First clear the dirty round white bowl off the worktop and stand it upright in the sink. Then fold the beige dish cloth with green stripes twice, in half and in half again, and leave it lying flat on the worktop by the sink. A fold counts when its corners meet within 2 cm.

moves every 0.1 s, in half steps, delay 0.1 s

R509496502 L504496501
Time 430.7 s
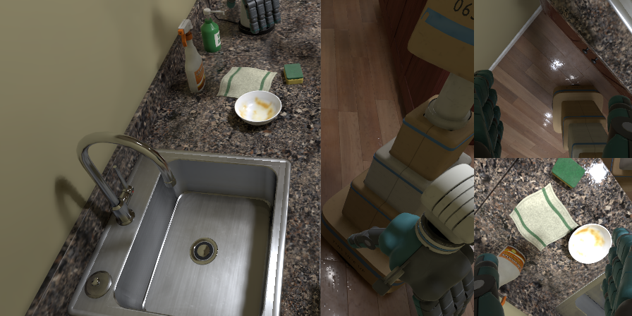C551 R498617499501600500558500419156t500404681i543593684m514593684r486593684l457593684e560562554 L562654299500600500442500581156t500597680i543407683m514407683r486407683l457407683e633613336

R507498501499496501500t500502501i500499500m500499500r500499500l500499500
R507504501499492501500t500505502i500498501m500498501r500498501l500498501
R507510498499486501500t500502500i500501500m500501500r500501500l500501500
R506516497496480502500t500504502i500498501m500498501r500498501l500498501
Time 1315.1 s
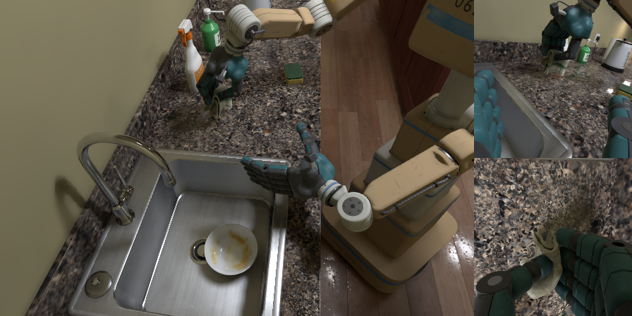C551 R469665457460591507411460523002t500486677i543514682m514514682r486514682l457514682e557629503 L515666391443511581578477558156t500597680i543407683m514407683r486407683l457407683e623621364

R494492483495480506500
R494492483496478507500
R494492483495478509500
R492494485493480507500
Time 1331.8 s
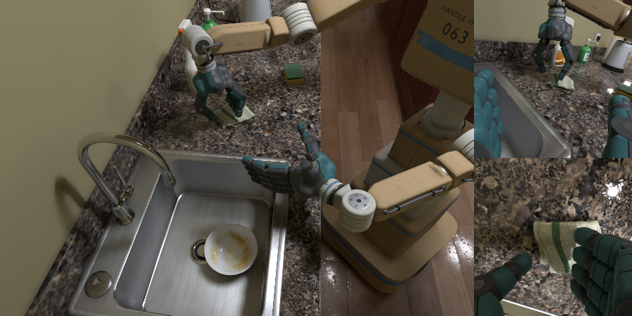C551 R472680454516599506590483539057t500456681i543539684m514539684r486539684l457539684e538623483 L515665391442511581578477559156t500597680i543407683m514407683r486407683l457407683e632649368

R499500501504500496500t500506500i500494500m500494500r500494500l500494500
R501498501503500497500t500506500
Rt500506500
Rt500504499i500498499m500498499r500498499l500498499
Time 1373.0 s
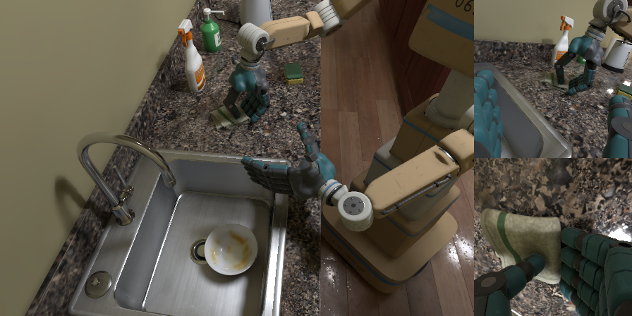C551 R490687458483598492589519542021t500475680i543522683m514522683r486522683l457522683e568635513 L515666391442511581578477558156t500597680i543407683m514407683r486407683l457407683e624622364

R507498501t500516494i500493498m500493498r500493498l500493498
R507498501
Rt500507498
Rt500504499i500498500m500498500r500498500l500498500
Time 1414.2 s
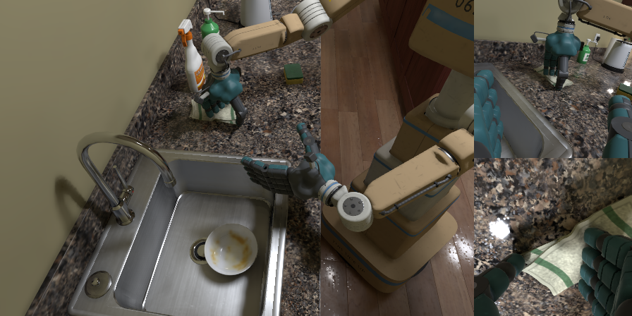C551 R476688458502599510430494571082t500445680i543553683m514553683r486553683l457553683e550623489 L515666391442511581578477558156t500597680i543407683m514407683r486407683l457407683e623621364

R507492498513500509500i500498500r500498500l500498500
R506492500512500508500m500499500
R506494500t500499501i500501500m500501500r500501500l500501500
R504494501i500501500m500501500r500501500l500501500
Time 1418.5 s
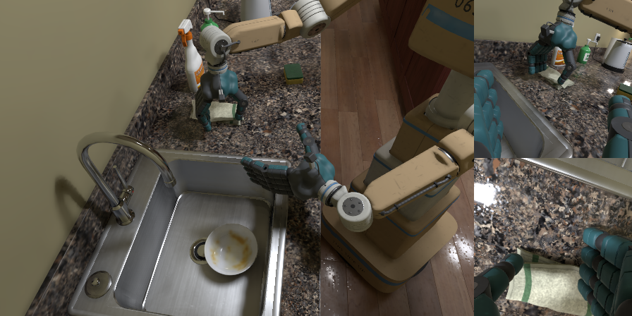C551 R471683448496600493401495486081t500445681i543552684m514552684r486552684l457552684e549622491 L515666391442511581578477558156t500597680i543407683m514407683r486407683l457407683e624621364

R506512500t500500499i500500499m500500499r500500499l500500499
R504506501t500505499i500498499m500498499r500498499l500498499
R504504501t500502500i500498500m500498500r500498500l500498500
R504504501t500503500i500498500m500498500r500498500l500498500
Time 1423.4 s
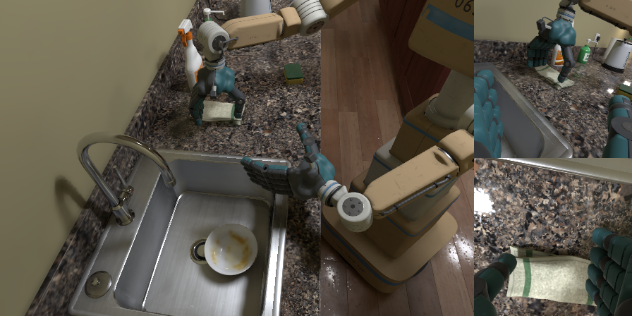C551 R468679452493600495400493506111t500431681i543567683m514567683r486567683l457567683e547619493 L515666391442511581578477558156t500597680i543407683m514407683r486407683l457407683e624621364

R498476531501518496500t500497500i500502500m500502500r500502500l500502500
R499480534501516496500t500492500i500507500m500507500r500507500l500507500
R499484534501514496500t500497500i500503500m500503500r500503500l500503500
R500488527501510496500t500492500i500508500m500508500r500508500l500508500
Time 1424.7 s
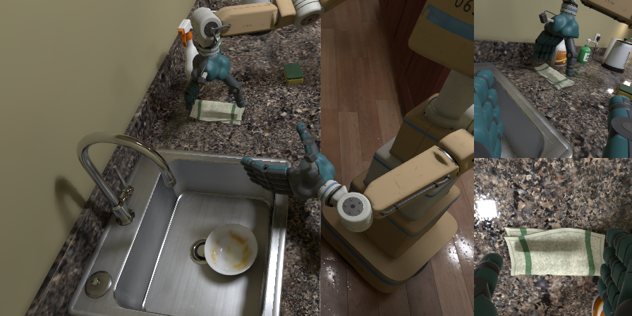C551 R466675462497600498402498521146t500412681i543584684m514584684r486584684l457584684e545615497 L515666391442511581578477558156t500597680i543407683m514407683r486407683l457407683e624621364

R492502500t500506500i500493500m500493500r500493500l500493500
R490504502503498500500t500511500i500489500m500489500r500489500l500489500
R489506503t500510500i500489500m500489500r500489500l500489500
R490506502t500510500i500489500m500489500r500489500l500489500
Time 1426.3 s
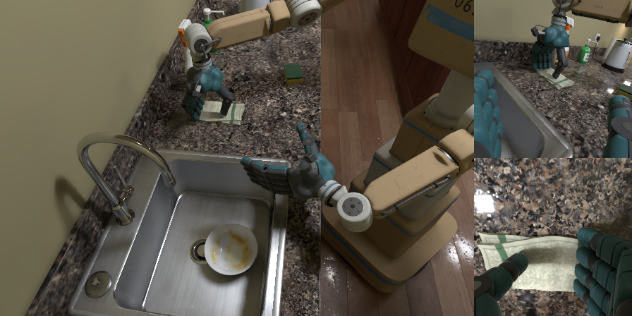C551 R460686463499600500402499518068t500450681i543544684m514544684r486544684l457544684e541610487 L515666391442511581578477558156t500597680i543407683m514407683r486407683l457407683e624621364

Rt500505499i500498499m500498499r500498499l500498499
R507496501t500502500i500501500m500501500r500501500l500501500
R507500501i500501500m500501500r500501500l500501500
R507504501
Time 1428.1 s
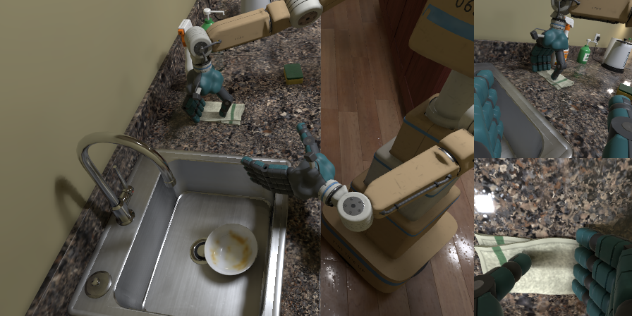C551 R460688463499600500402499518062t500454681i543542683m514542683r486542683l457542683e540611486 L515666391442511581578477558156t500597680i543407683m514407683r486407683l457407683e626626365

R507502501e496524499 Le509540502
Re496528499 Le506540503
Re494530500 L504494501e503540500
Rm500501501r500501501l500501501e494528500 Le500538500
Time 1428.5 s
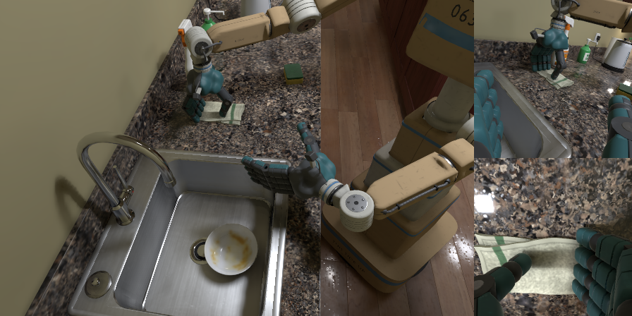C551 R460688463499600500402499518062t500455681i543543683m514543683r486543683l457543683e540616488 L515665391442511581578477559156t500597680i543407683m514407683r486407683l457407683e629635366

Re494526497 Le499536499
Re493524496 Le497532497
R507504501e494520495 Le494524497
Rm500500501e494514492 L504496501e493516496
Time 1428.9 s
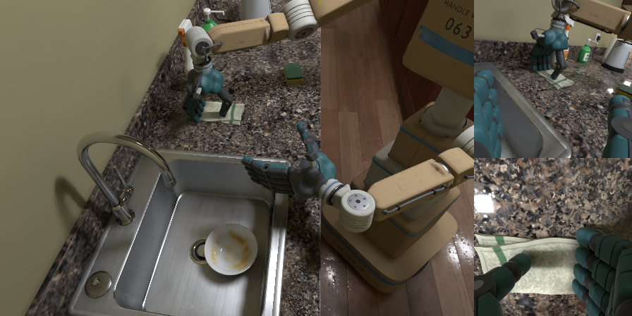C551 R460688463499600500402499518062t500455681i543543684m514543684r486543684l457543684e540624491 L515665391442511581578477559156t500597680i543407683m514407683r486407683l457407683e631646367

Rm500499500r500499500l500499500
hold
hold
hold
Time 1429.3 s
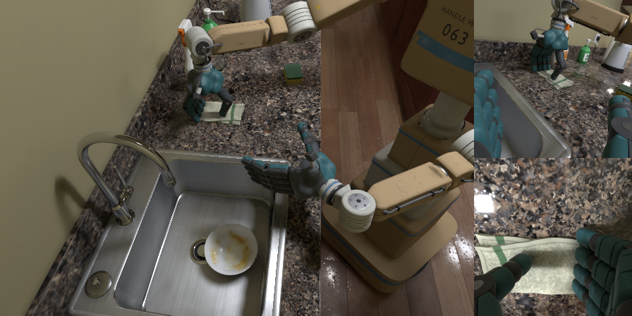C551 R460688463499600500402499518062t500455680i543543684m514543684r486543684l457543684e539626491 L515665391442511581578477559156t500597680i543407683m514407683r486407683l457407683e631649367

R504504501t500501500i500498500m500498500r500498500l500498500
R503504503t500503499
R503504503t500508499i500496499m500496499r500496499l500496499
R503502503500500500500t500513498i500494499m500494499r500494499l500494499
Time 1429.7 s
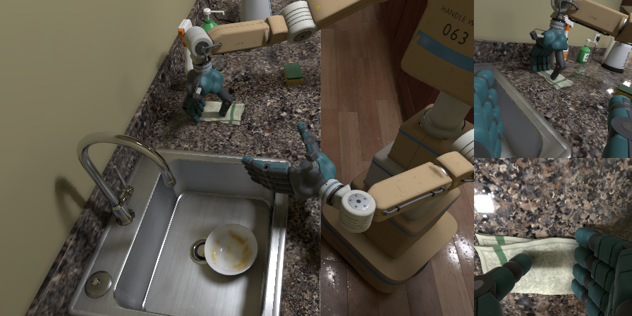C551 R460688463499600500402499518060t500456680i543541684m514541684r486541684l457541684e539626491 L515665391442511581578477558156t500597680i543407683m514407683r486407683l457407683e631649367

R501504501t500518497i500492499m500492499r500492499l500492499
R501504501t500517496i500492499m500492499r500492499l500492499
R503502500t500513497i500493499m500493499r500493499l500493499
R504502501t500507499i500494499m500494499r500494499l500494499
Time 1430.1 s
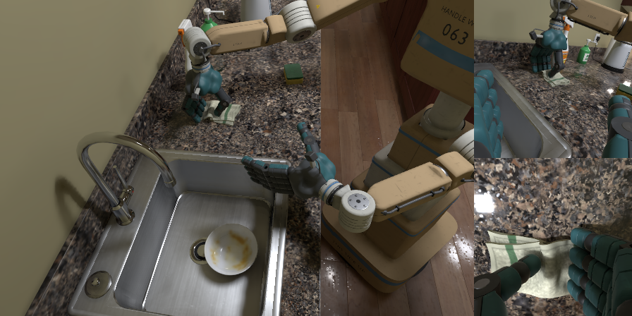C551 R458688463499600500402499518037t500471677i543534683m514534683r486534683l457534683e539625490 L515665391442511581578477559156t500597680i543407683m514407683r486407683l457407683e631649367

R503502500499500499500t500501501i500496500m500496500r500496500l500496500
Rt500498502
R506500500t500497502i500499501m500499501r500499501l500499501
R504500501500500497500t500497502
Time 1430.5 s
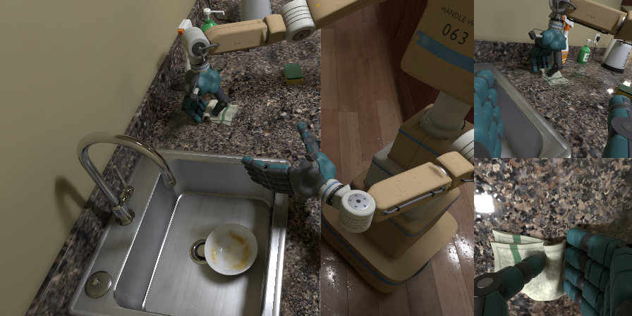C551 R458688463499600500402499518030t500474678i543529682m514529682r486529682l457529682e538624489 L515665391442511581578477558156t500597680i543407683m514407683r486407683l457407683e631649367

R501502501
R501502501
Rt500498501
Rt500498501
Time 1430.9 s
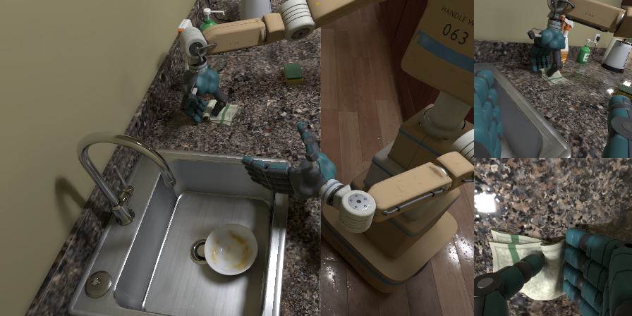C551 R457688463500600500402500518031t500472679i543528683m514528683r486528683l457528683e537621487 L515665391442511581578477559156t500597680i543407683m514407683r486407683l457407683e631649367

Rt500498501
Rt500498501
Rt500498501
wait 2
R506502503t500501500i500500501m500500501r500500501l500500501
R506502503499500499500t500502499i500499500m500499500r500499500l500499500
R504502504t500506499i500498500m500498500r500498500l500498500
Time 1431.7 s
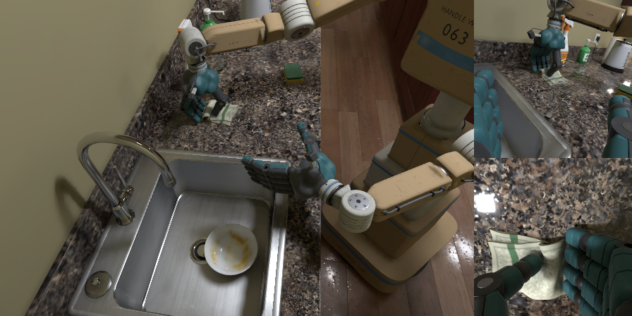C551 R456688463501600500402501518031t500471680i543528683m514528683r486528683l457528683e537621487 L515665391442511581578477558156t500597680i543407683m514407683r486407683l457407683e631649367

R503502503t500510497i500496499m500496499r500496499l500496499
R503502503500502497500t500512496i500495499m500495499r500495499l500495499
R504500501t500513496i500494499m500494499r500494499l500494499
R507500501t500510497
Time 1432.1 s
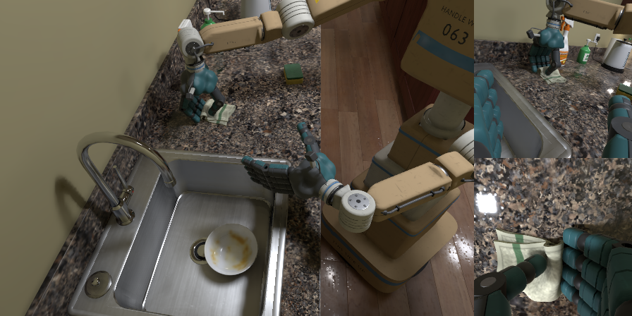C551 R455688463502600500402502518016t500480677i543523682m514523682r486523682l457523682e535617484 L515665391442511581578477559156t500597680i543407683m514407683r486407683l457407683e631649367

R507500501t500509497i500495499m500495499r500495499l500495499 L506496500
R507498501499500499500t500506499i500496500m500496500r500496500l500496500
R507498501t500505499i500496500m500496500r500496500l500496500
R506496503500500497500e484452461
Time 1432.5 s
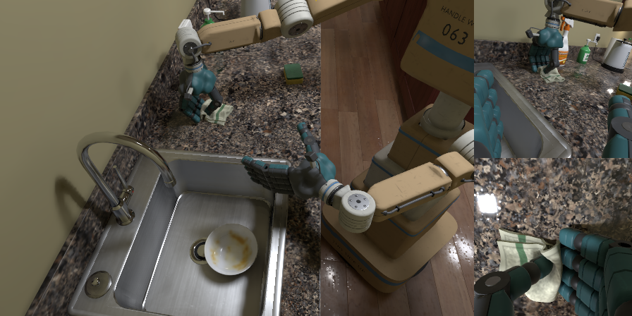C551 R454688464502600499402503518007t500486675i543519681m514519681r486519681l457519681e535615483 L515665391442511581578477559156t500597680i543407683m514407683r486407683l457407683e631649367

R509496502498500496500t500506499i500496500m500496500r500496500l500496500
hold
R516496501t500508497i500496499m500496499r500496499l500496499
Rt500509497i500496499m500496499r500496499l500496499
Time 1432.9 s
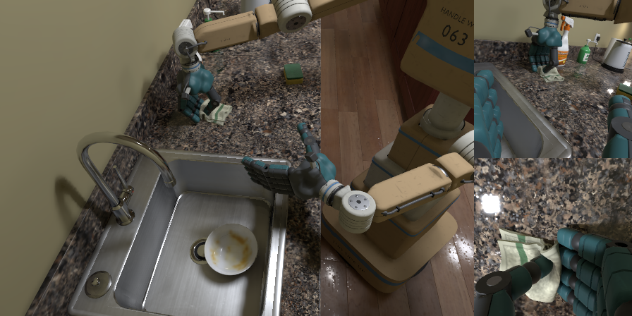C551 R453688464505600499402505518004t500486676i543516682m514516682r486516682l457516682e532609479 L515665391442511581578477559156t500597680i543407683m514407683r486407683l457407683e631650367

R517498502500500500500t500510496i500495499m500495499r500495499l500495499
Rt500511496
Ri500494499m500494499r500494499l500495499
R520498502t500512495l500494498
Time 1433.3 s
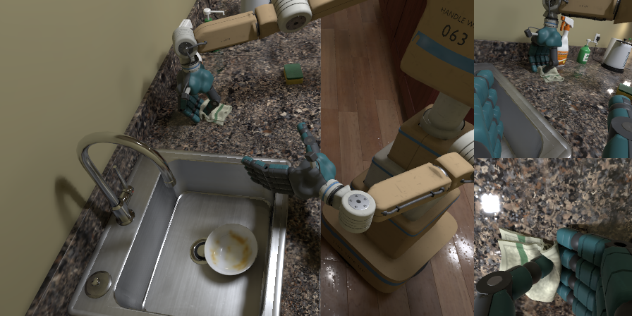C551 R453688464505600499402505518003t500487677i543515682m514515682r486515682l457515682e532608478 L515665391442511581578477558156t500597680i543407683m514407683r486407683l457407683e631650367

R520498502499500499500i500494498m500494498r500494498e495474479
Rt500513495m500494498r500494498l500494498
Ri500494498
hold
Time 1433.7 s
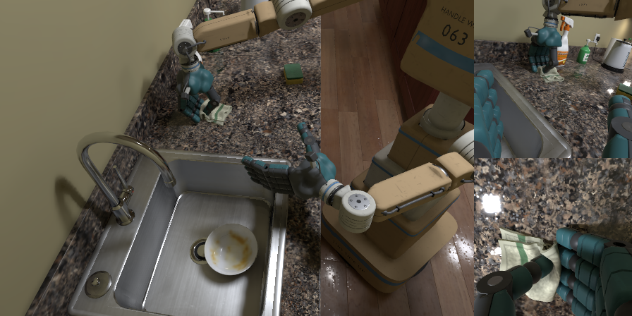C551 R453688464505600499402505518002t500487677i543515682m514515682r486515682l457515682e531605477 L515665391442511581578477558156t500597680i543407683m514407683r486407683l457407683e631650367

Rm500494498r500494498l500494498
hold
R517494502500500503500
R520488502
R521484503502500504500
R520476502500500506500
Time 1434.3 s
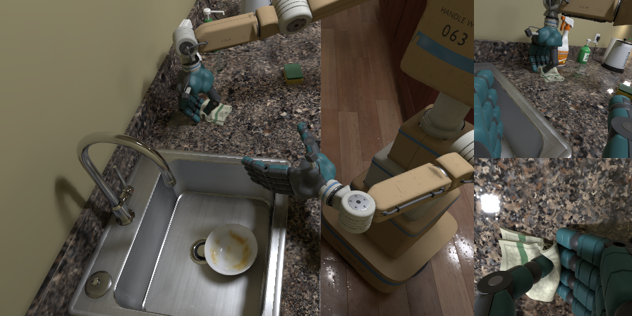C551 R453687464504600499402504518002t500487677i543515682m514515682r486515682l457515682e533612481 L515666391442511581578477558156t500597680i543407683m514407683r486407683l457407683e631650367

R517470499499500507500
R514466499500500508500m500493498r500493498
R513466498500500508500i500493498
R514468497500498508500l500493498
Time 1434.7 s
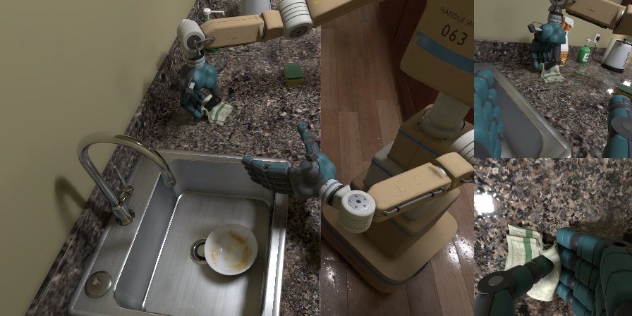C551 R455682464498600500402498518002t500487677i543515682m514515683r486515683l457515682e537621489 L515665391442511581578477558156t500597680i543407683m514407683r486407683l457407683e631650367

R514468497500496508500
R513468498499496510500t500513494
R514464497498496511500
R517466494498496511500
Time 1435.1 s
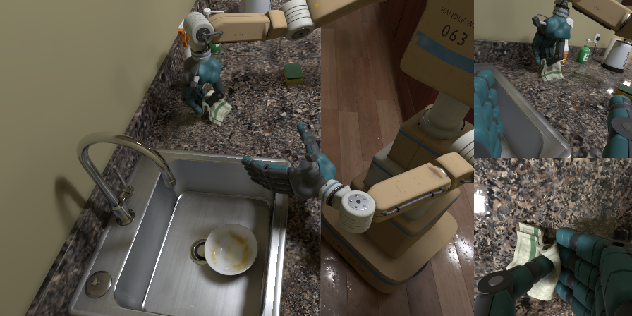C551 R457676463491600501402491516002t500487677i543515683m514515683r486515683l457515683e539625495 L515665391442511581578477558156t500597680i543407683m514407683r486407683l457407683e631650367

R515470489500494511500
R512472490500494511500
R512476487498494511500
R514480488498494511500
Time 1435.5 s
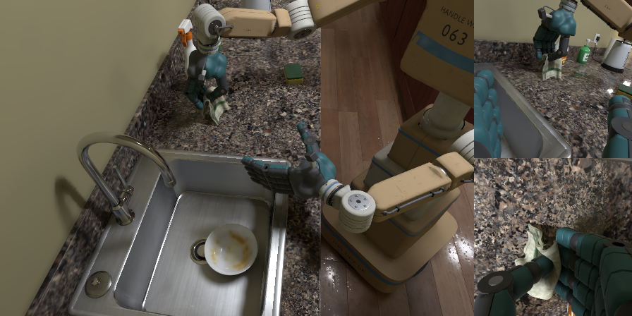C551 R459670461481598500402481512002t500487677i543515683m514515683r486515683l457515683e542629501 L515665391442511581578477558156t500597680i543407683m514407683r486407683l457407683e631650367

R515480487496492513500
R515480484496488516500
R515482481496488516500
R515484478495488514500t500513495
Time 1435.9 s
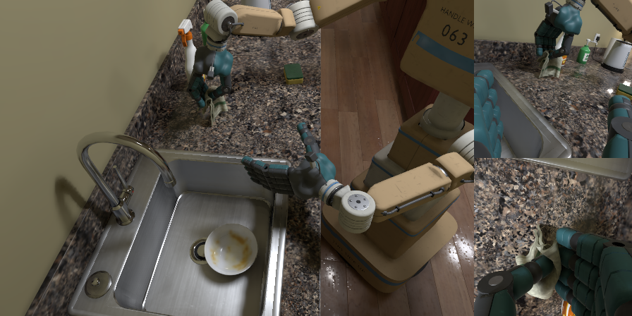C551 R461666458471596496404471506001t500488677i543515683m514515683r486515683l457515683e545632505 L515665391442511581578477558156t500597680i543407683m514407683r486407683l457407683e631650367

R515486478495490514500
R512486478495490514500
R509488481495488514500i500492497m500492497r500492497l500492497
R508490483496488516500
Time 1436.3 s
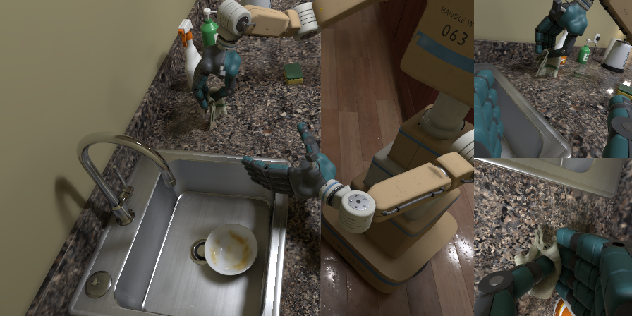C551 R464664453461592490408461500001t500488677i543515683m514515683r486515683l457515683e548635509 L515665391442511581578477558156t500597680i543407683m514407683r486407683l457407683e631649367

R508494486496486516500
R506496484496484513500
R504498487498484511500
R502498486498484511500
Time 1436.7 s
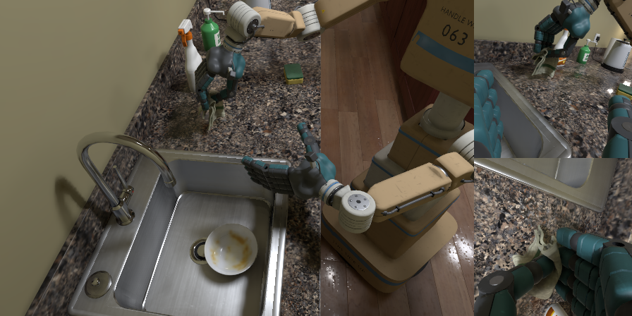C551 R464663449453587484413451492001t500489677i543515683m514515683r486515683l457515683e551638513 L515665391442511581578477558156t500597680i543407683m514407683r486407683l457407683e631649367

R504498487498484511500
R505496486498484511500
R502498486498484511500
R499498486498484511500
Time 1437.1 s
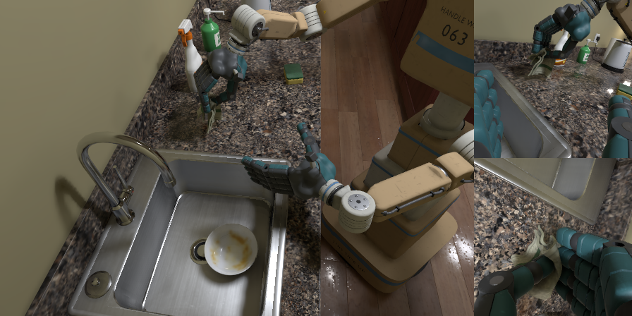C551 R464663446448582477419444483001t500489677i543515683m514515683r486515683l457515683e554640515 L515665391442511581578477558156t500597680i543407683m514407683r486407683l457407683e631649367

R499500486498484511500
R501500487498484511500
R500498489498486511500
R497498492498488509500
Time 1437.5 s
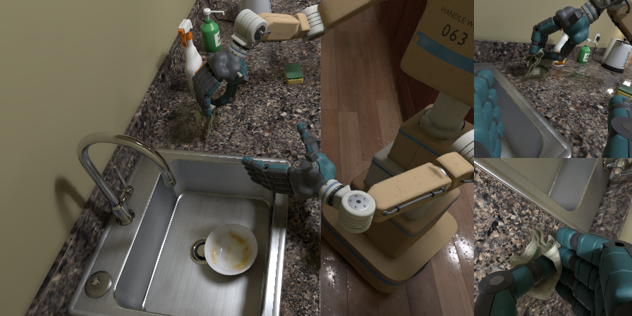C551 R463664443445577469427437474000t500489677i543515683m514515683r486515683l457515683e556641518 L515665391442511581578477558156t500597680i543407683m514407683r486407683l457407683e631649367

R498500493499490507500
R500500494500492506500
hold
hold
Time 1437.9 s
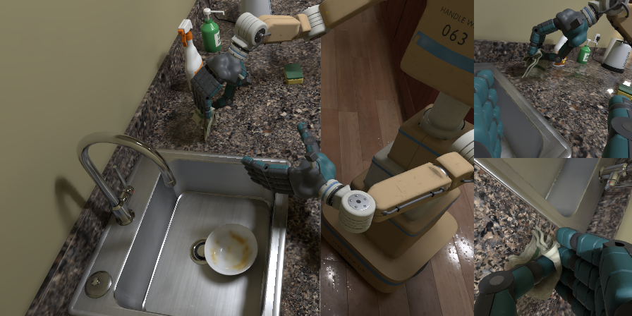C551 R462665441443574464432433469000t500489677i543515683m514515683r486515683l457515683e557642519 L515665391442511581578477558156t500597680i543407683m514407683r486407683l457407683e631649367

hold
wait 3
R503498500499500501500
R503504503
R507510504499498504500
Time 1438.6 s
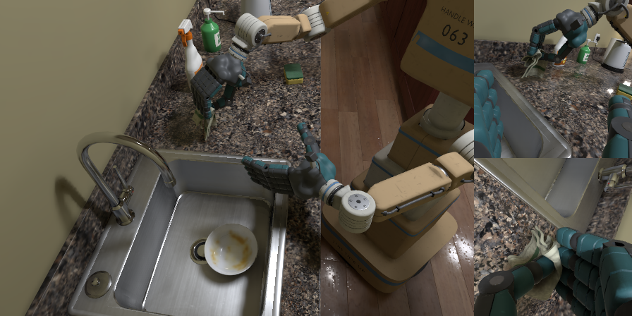C551 R462666441443574464433433469000t500489677i543515683m514515683r486515683l457515683e558642519 L515665391442511581578477558156t500597680i543407683m514407683r486407683l457407683e631649367

R510512507
R513514507499498507500
R512516505498498509500
R513518504497498506500
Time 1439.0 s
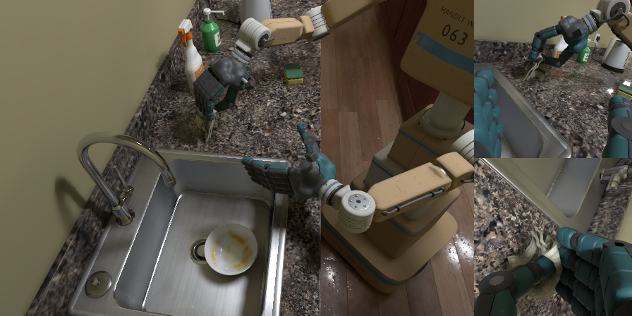C551 R464669442441571462436430469000t500489677i543515683m514515683r486515683l457515683e561644521 L515665391442511581578477558156t500597680i543407683m514407683r486407683l457407683e631649367

R512514505499498507500
R513512507499498507500
R514510508499498504500t500512495
R516506509
